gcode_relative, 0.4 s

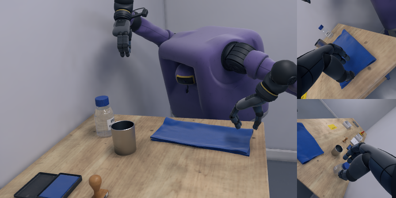R 530 133 283, 0 0 -100, 61 80 0, 34, tips 17 16 105, 26 65 106, 7 65 106. L 303 507 65, -1 0 -100, -60 80 0, 34, tips 17 -15 105, 26 -65 107, 7 -65 107. Camera 938 1148 478, -40 -85 -33, -89 45 -8

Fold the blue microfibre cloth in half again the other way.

T1 G91 G1 X0.0 Y0.0 Z0.0 A0.0 B0.0 C0.0 S33.8
T2 G91 G1 X1.3 Y-0.3 Z-19.3 A-2.3 B-1.8 C0.0 S34.0
